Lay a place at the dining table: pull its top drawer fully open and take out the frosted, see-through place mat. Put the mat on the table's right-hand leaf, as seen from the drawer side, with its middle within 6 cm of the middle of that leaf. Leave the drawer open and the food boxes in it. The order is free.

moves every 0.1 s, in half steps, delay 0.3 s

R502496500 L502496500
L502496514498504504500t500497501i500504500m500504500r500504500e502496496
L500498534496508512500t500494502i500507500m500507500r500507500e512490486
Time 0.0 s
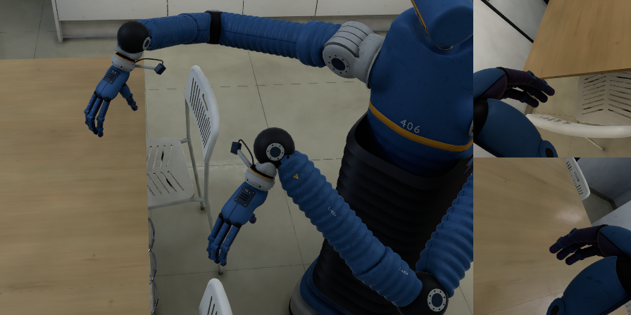C544 R432786582500600500438500421116t515473639i523611642m506611642r489611637e497781701 L513776472500600500562500579116t515527639i523389642m506389642r489389637e620794449

R504494502 L500502556492514520500t500491502i500510500m500510500r500510500e522482478
L498508572490518524500t500490501i500510500m500510500r500510500e526474472
L496514582490520528500t500492503i500510500m500510500r500510500e526470470
L492522580490522528500t500491501i500510500m500510500r500510500e526468470
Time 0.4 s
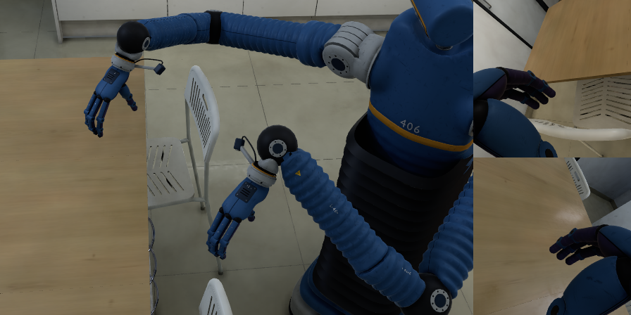C544 R432786582501600500438500421116t515473639i523611642m506611642r489611637e497781701 L513776477495600498565505576112t515522640i523395642m506395642r489394637e622793447

L490528578490522528500t500489500i500510500m500511500r500510500e520486482
L490532576490522530500t500495498i500511500m500511500r500511500e512518500
L490542572490522530500t500497499i500511500m500511500r500511500e512546512
L486548566490520528500t500496500i500511500m500510500r500511500e512556516
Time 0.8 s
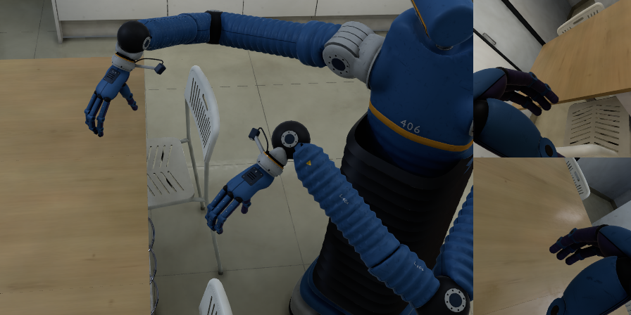C544 R432786582501600500438500421116t515473639i523611642m506611642r489611637e497781701 L510780493475596491572525564086t515509643i523409642m506408642r490408637e628786441

L484552560490520528500t500492498i500510500m500510500r500510500e516556516
L484558554488522530500t500492500i500510500m500510500r500510500e522562516
L482562548488522530500t500493501i500510500m500511500r500510500e526564518
L480566544490522530500t500492501i500511500m500511500r500511500e528564520
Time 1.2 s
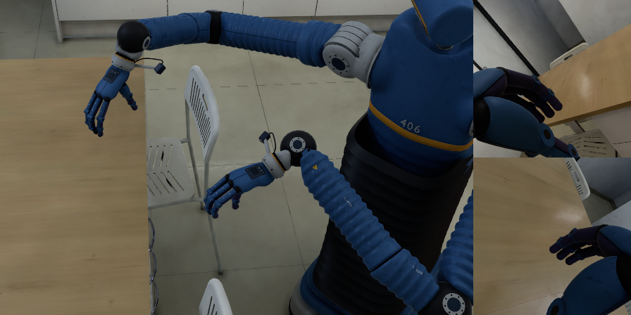C544 R432786582500600500438500421116t515473639i523611642m506611642r489611637e497781701 L506789508454588490574545550067t515505643i523423642m506423642r490422637e631792441

L478568538490522530500t500490501i500506500m500505500r500506500e530564522
L476572532488522528500t500490501i500505500m500505500r500505500e532568526
L472574524488522528500t500489501i500504500m500504500r500504500e532570530
L470574522490522530500t500489500i500503500r500503500e530572534
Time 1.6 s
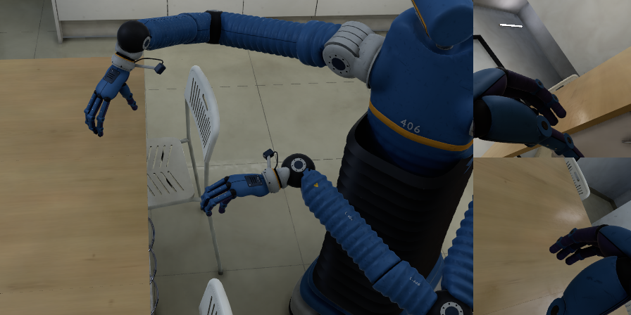C544 R432786582500600500438500421116t515473639i523611642m506611642r489611637e497781701 L501803518435575492569564534042t515494644i523437642m506437642r490436638e636805444

L468574518490522530500t500499500m500501500e528576542
L466572514490520530500t500493501i499505499m500503499e526580552
L464568510490520528500t500498500i500501500m501500500e522582564
L462564508490520528500t500496499i500499500m500499500e518586576
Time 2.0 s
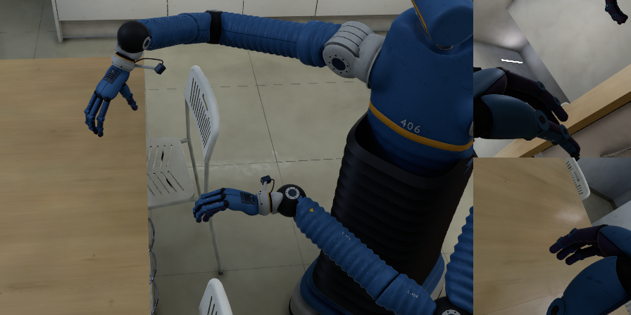C544 R432786582501600500438500421116t515473639i523611642m506611642r489611637e497781701 L493818524420560498558579518025t515481644i523441642m506441642r490440637e643819450

L462558504490518526500t500501499i500498500m500499500e510578578
L462556502490516522500t500491500i499504498m499503499e492548558
L460548502492514520500t499499500i500499500m500500501e466502520
L450544504494512516500m500499501e434460494
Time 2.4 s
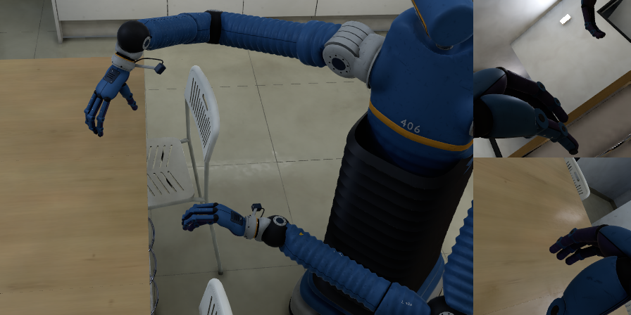C544 R432786582500600500438500421116t515473639i523611642m506611642r489611637e497781701 L485832527410543506543590504021t515477644i523442642m506441642r490440637e649835461

L430544510e412454504
L426536510
L438524510500500500500
L454512504
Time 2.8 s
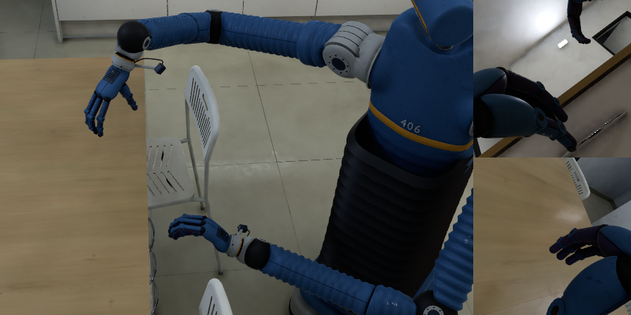C544 R432786582500600500438500421116t515473639i523611642m506611642r489611637e497781701 L474843529406531513531595496019t515475644i523441642m506441643r490440637e643837467

R504494500 L466504504
L480502504
L494500502
L500498500500500500500
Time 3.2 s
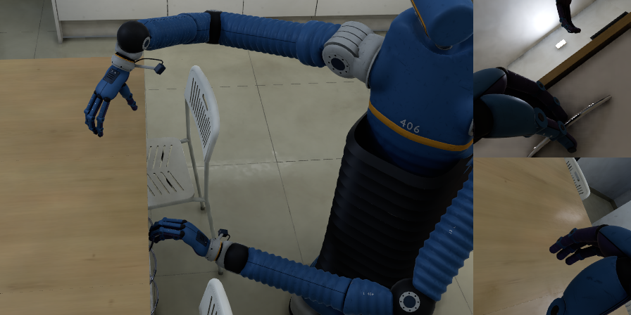C544 R432786582500600500438500421116t515473639i523611642m506611642r489611637e497781701 L461848530406531513531595496019t515475644i523441642m506441643r490440637e629832472

L500498500
hold
Lt500497500i500503501m500503501r500503500
Lt500495499i500504500m500504500r500504500
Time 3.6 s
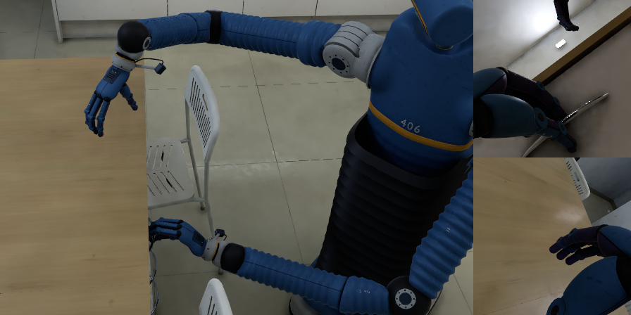C544 R432786582500600500438500421116t515473639i523611642m506611642r489611637e497781701 L460849531406531513530595496019t515475644i523441642m506442642r490441637e626831473

Lt500495500i500505500m500505500r500505500
Lt500495500i500506500m500505501r500505500
Lt500495500m500504501r500504500
Li500505500m500505500r500505500
L502496500t500501500i500502499m500501499r500505500
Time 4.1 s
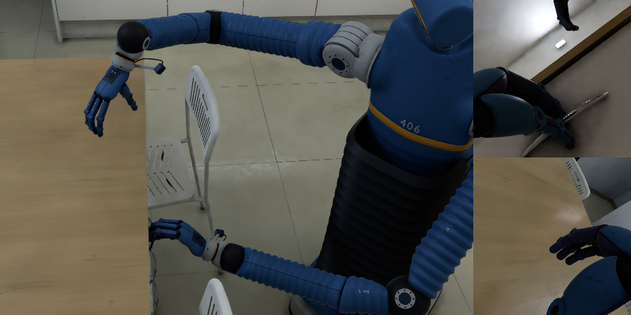C544 R432786582501600500438500421116t515473639i523611642m506611642r489611637e497781701 L459849531406531514531595496010t515471644i523445642m506447642r490445637e626831473

Lt501490499i499507496m500502498r500506500
Lt502477497i498512494m500504497
Lt502469495i497515493m500506497r500502500
Lr500505498
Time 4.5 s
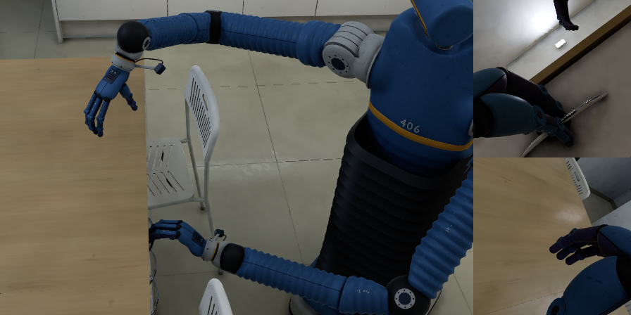C544 R432786582501600500438500421116t515473639i523611642m506611642r489611637e497781701 L459849531406531514531595496003t515468644i523449643m506452642r490451637e626831473

Lt502472495i496517493m499507498r500506497
Li496518492
hold
hold
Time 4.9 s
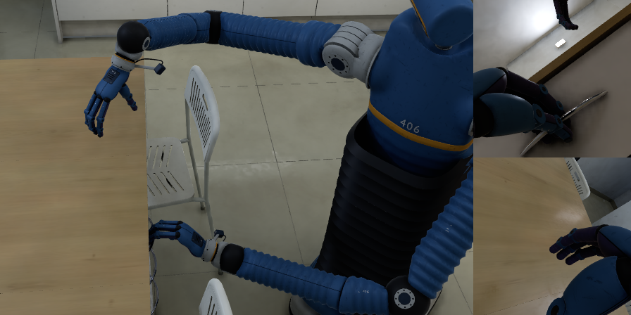C544 R432786582501600500438500421116t515473639i523611642m506611642r489611637e497781701 L459850531406531513531595496000t515463644i523450642m506454640r489454638e626832473

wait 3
L510492502
L516492502
L526492504
L538492506
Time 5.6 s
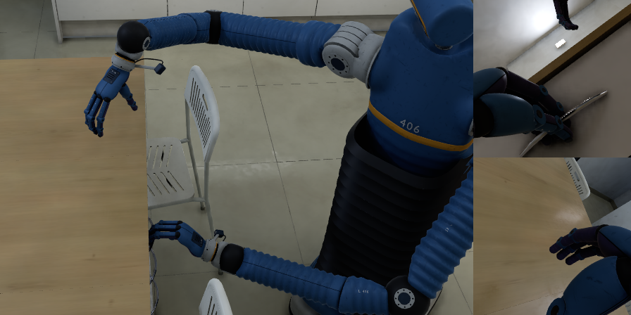C544 R432786582501600500438500421116t515473639i523611642m506611642r489611637e497781701 L459849531406531514531595496000t515463645i523451642m505456641r489455637e626831473

L552492508t501472494r501505498
L564492510
L576492510
L586492512
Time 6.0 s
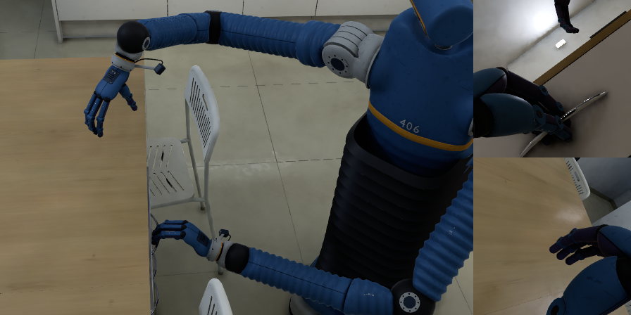C544 R432786582501600500438500421116t515473639i523611642m506611642r489611637e497781701 L464849531406531513531595496000t515463645i523451642m505456641r489455637e629833472

L600492514
L612492516
L618492516
L618492516
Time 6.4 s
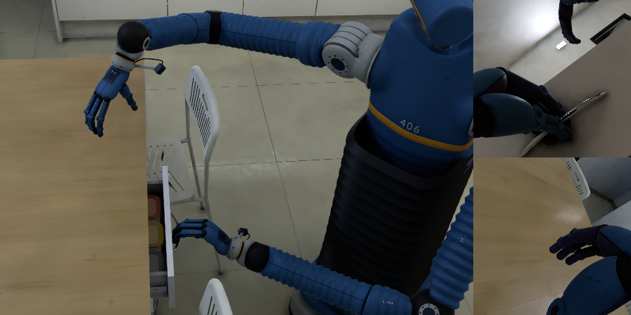C544 R432786582501600500438500421116t515473639i523611642m506611642r489611637e497781701 L479849533406531513531595496000t515463645i523451642m505456641r489455638e642838469

L616492516e590512482
L616494516e588506482
L618494516e590504484
L618492516e594502488
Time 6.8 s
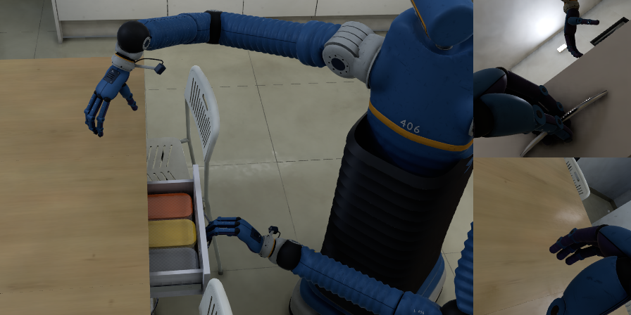C544 R432786582500600500438500421116t515473639i523611642m506611642r489611637e497781701 L502849536406531513531595496000t515463645i523451642m505456641r489455638e662844465

L618492516e594500488
L618494516e592496490
L618494516i497516492r501506497e592492490
L618494516e592486492
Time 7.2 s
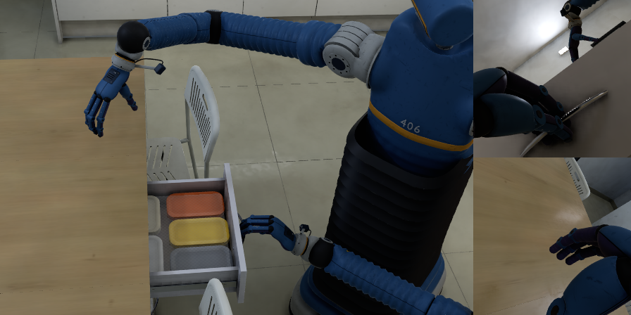C544 R432786582501600500438500421116t515473639i523611642m506611642r489611637e497781701 L526849539406531513531595496000t515463645i523451642m505456641r489455638e681845462

L618494516e592484492
L616494516e590480494
L604494516
L586492514
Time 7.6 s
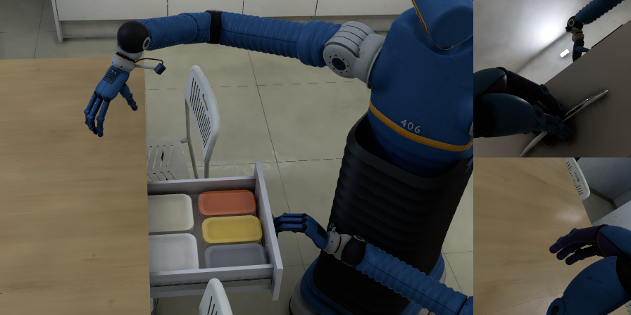C544 R432786582500600500438500421116t515473639i523611642m506611642r489611637e497781701 L549849541406531513531595496000t515463645i524451642m505456641r490456638e701844460

L566494510
L550494508
L536494506
L526494504
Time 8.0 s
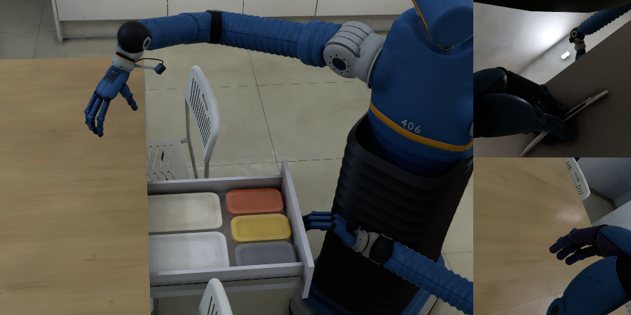C544 R432786582500600500438500421116t515473639i523611642m506611642r489611637e497781701 L568849544406531513531595496000t515463645i525451642m505456641r490456638e718840459

hold
hold
hold
hold
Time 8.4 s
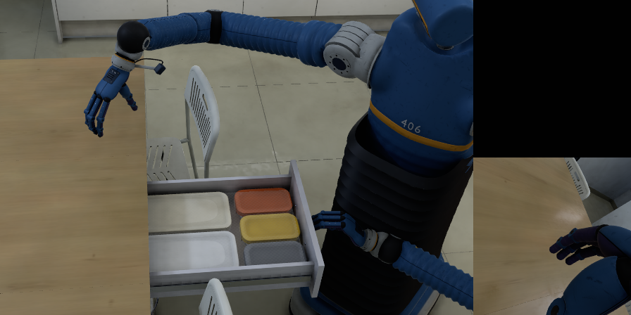C544 R432786582501600500438500421116t515473639i523611642m506611642r489611637e497781701 L573849544406531513531595496000t515463645i525451643m505456641r490456638e724838459

Ri499500500m500492500r500498500
Ri496500500m498462493r499475500
Ri494500500m499436470r500439483
Ri494500500m501439445r501430452
Ri496500500m502467451r502454439
Rr502484456
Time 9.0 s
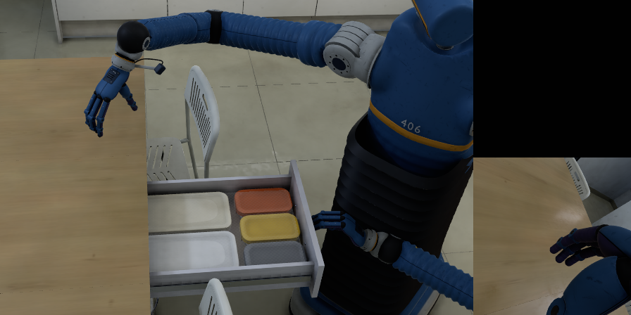C544 R432786582501600500438500421115t515473639i521611642m505595641r489603638e497781701 L573849544406531513531595496000t515463645i525451643m505456641r490456638e724838458

Rm501498491
Rm500500497r501499494
R506494498t500502501i500498500r500500498 Lt501479496i496513494m500503498r500505497
R522490482500494500500t500505502i500495500 Lt500493499i498504498m500501499r500502499
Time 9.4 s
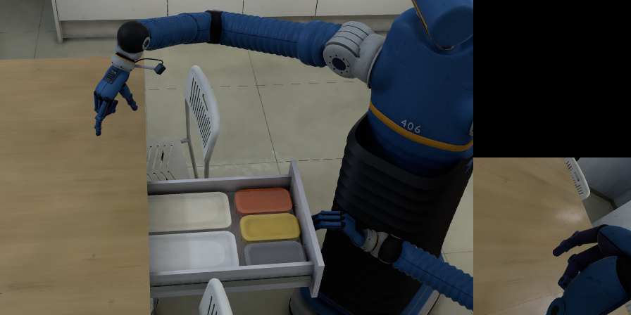C544 R432786582501600500438500421085t515473639i515611642m507535584r491532576e497781701 L573849544406531513531595496000t515463645i525451643m505456641r490456638e724838458

R542486464500486500500i500495500 L512494502t500501500i500499500m500499500r500499500
R564482446500478500500t500501500i500499500 L512492502
R578482434500474500500t500507502i500491501m500500498r500500499 L512490502i501500499r500500499
R586480430500474500500t500501500i500499500m500499500r501500500 L508492502t500499500i500500499m500499499r500500499
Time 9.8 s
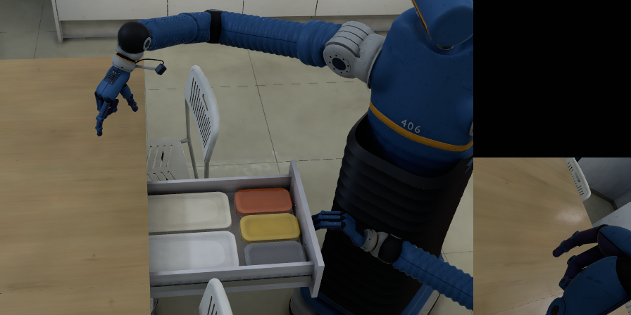C544 R434786581501600500440500420081t515475640i515608642m507534581r491531571e497780701 L573849544406531513531595496000t515464645i524450643m505456641r490455638e724838458

R590484432498472500500m500500501r500500501 L508492502t500501501i500499499m500498499r501499499
R592488436498472500500m500500501r500500501 L508492502t500506501i499494499m500491500r501493498
R592490440498472500500 L508492500t500512500i499490499m500485500r500482500
R596494442498472498500 L518490490500502500500t500518498i498489499m500485499r500487498
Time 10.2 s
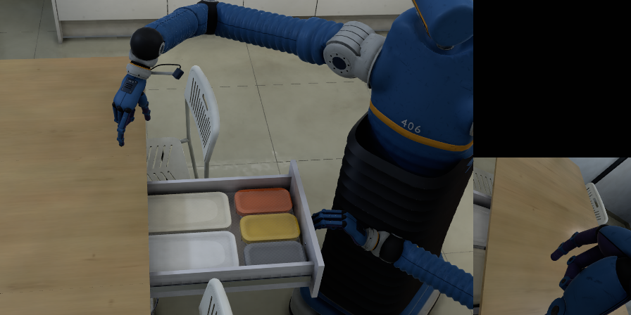C544 R451783565500600501457501410073t515480641i515603643m507534580r492531570e491765698 L574848545406531514531595496003t515468645i525447643m505453642r490452639e725838458

R598500444498472498500 L530490480500504500500t500513499i499492500m501489500r499489499
R598508448498472498500e488382470 L540488466500504500500t500504499
R598516452498474500500e488400458 L544486456500506500500m500499501
R598530456498474498500 L544484448500508500500t500498500m500500501r500500501
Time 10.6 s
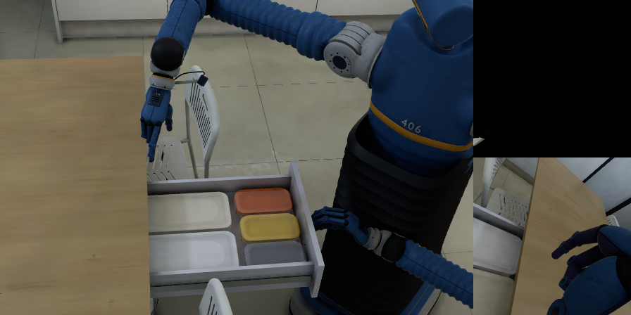C544 R467782554500600501474501404076t515478640i515605642m507534581r491531571e488748696 L576847544406531514531595496028t515480645i524437642m505438641r490437638e726836457

R596540460498472498500 L540488444500508500500t500499500
R588554466498472498500 L538488442500506500500
R578568474498474500500 L536486444500506502500
R562584482498482498500 L528488454500506502500
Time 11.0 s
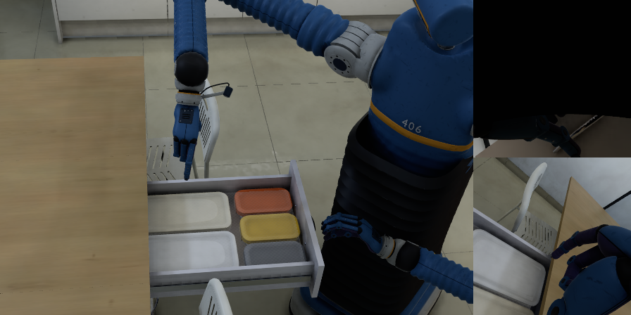C544 R487786543499600501493501400076t515478640i515605642m507534581r491531571e485723688 L584845535407531518531595494036t515484644i523433642m506433642r489432637e735825450

R544592488498490498500 L520492466500504500500
R528582496e480506456 L510496482
R516558500 L504496494
R506528502
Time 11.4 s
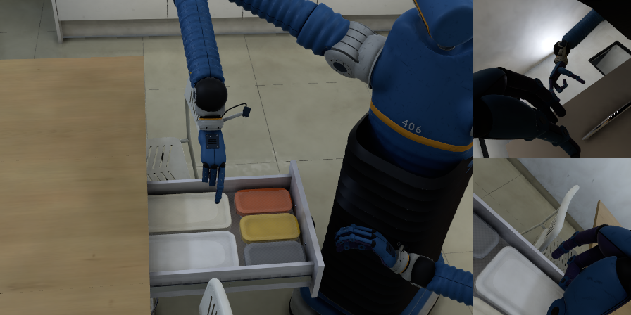C544 R503801537499600501510501401076t515478640i515605642m507534581r491531571e482712675 L591843524407531522530595493035t515484644i523433642m506433642r490433638e743812444

R502508500
hold
R502496500
hold
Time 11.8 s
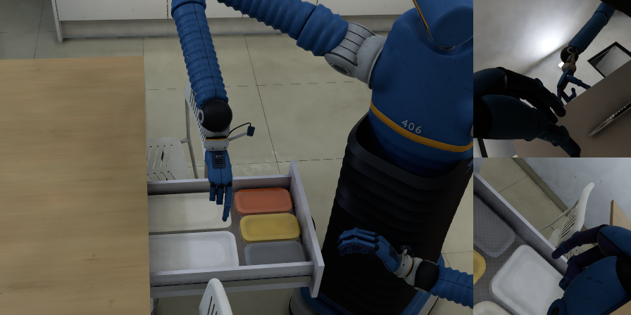C544 R507814536500600500512500401076t515478640i515605642m507534581r491531571e479713669 L592843522408531523530595493035t515484644i523433642m506433642r490433638e744809444

hold
R502494502 L502496502
R502492502 L504494502
hold
L502496500
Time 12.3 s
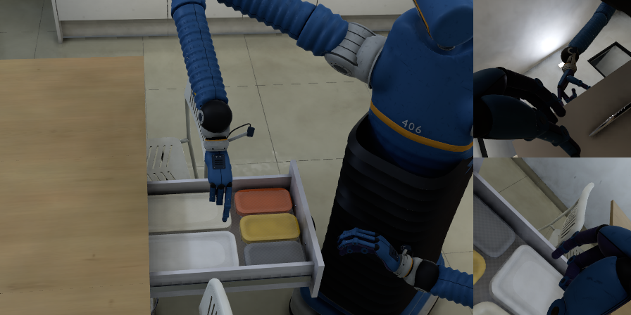C544 R507815536500600500512500401076t515478640i515605642m507534581r491531571e479713669 L592842522408531523530595493035t515484644i523433642m506433642r490433638e744809444

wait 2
R502540500
R502584500
R502606502
R502598502
